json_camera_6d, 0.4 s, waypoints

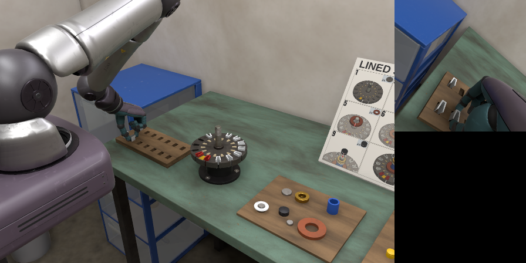R -205 10 1155, 6 87 49, 67 -39 63, 8, tips 15 30 124, 16 61 126, 7 44 74, -10 40 66, -21 39 59. Base. Camera 592, -6 -87 -48
{"arm": {"position": [-0.205, 0.010, 1.155], "rotation": [-0.736, -0.291, 0.611, 0.675, -0.393, 0.625], "gripper": 0.008, "thumb": [0.015, 0.030, 0.124], "index": [0.016, 0.061, 0.126], "middle": [0.007, 0.044, 0.074], "ring": [-0.010, 0.040, 0.066], "little": [-0.021, 0.039, 0.059]}, "base": [0.000, 0.000, 0.000]}

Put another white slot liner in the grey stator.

{"arm": {"position": [-0.203, -0.013, 1.139], "rotation": [-0.735, -0.293, 0.612, 0.676, -0.386, 0.628], "gripper": 0.000, "thumb": [0.016, 0.040, 0.121], "index": [0.017, 0.049, 0.122], "middle": [0.007, 0.044, 0.071], "ring": [-0.010, 0.040, 0.063], "little": [-0.021, 0.039, 0.057]}, "base": [0.001, 0.000, 0.000]}
